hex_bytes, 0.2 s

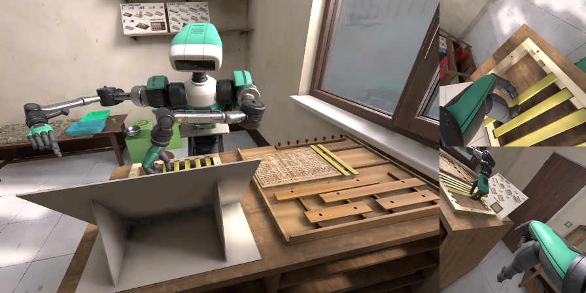R -633 364 638, 33 88 -35, 60 -48 -64, 72, tips 15 -12 123, 15 105 124, 6 44 74, -10 40 66, -21 39 60. L -222 432 573, 30 95 3, 94 -30 17, 15, tips 15 -32 124, 24 -62 125, 6 -61 125, -10 -43 56, -22 -42 51. Base. Camera 476, -2 49 87, 100 4 0

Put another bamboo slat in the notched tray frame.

8008008008008008004108008008008008008008008008008008008008008008007FE7E08208307E1813FF0800800800800800800800800800800800800800800800800800800
